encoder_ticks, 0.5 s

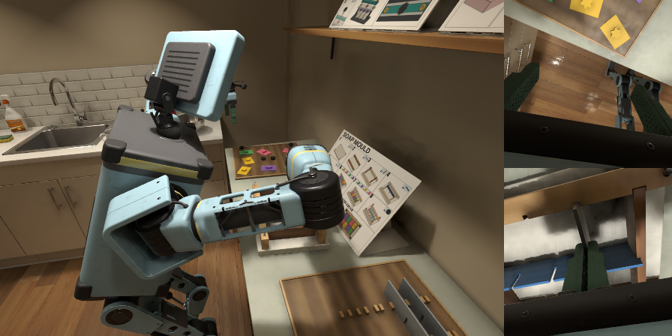R joints 131 26 -107 102 -78 77 86, 480 -95 92, -1 0 -100, -24 -97 0, 3. L joints 20 118 19 105 121 -94 23, 397 447 281, 0 0 -100, 0 -100 0, 110. Torso joints 417. Base. Camera 117 -729 674, 26 83 -49, 94 -33 -4
3534,2348,829,3212,1156,2926,3031,3,2278,3396,2263,3247,3422,983,2304,110,417,0,0,2048

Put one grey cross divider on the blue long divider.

3521,2347,822,3212,1142,2916,3035,0,2278,3396,2263,3247,3422,983,2304,110,417,0,0,2048
